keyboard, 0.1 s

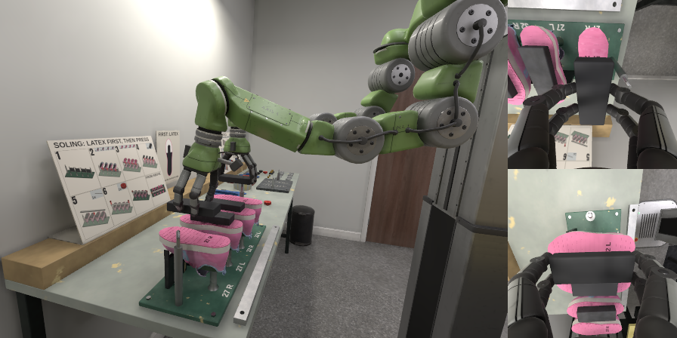R -56 193 841, 0 100 0, 96 0 -28, 115, tips 19 -66 147, 18 65 147, -18 65 147, -18 -65 147. L -134 192 534, -20 98 5, -24 -1 -97, 41, tips 18 29 146, 18 -28 146, -18 -28 146, -18 29 146. Base. Camera 1219, 1 18 98, 100 -5 0

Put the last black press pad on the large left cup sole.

R> d1 f11 x15 L> f11 w1 x15
